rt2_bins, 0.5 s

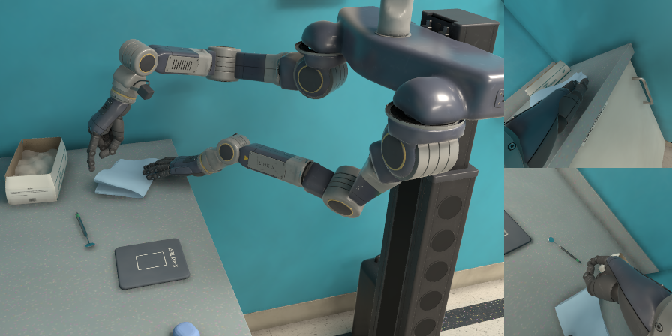R 568 -263 1010, -16 -7 -99, 96 20 -17, 0, tips 33 78 94, 29 110 121, 5 40 64, -10 38 59, -22 38 55. L 405 -357 843, 19 -24 -95, -75 59 -30, 30, tips 56 -104 74, 26 -142 97, 4 -154 101, -18 -145 97, -40 -121 88. Camera 604 929 1584, -26 -85 -46, -96 29 1

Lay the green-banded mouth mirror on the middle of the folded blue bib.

0 140 137 129 135 119 128 255 128 128 128 128 128 128 128 128 128 128 128 128 128 128 128 128 128 128 128 128 128 182 128 128 128 128 127 128 128 130 129 128 128 128 128 128 128
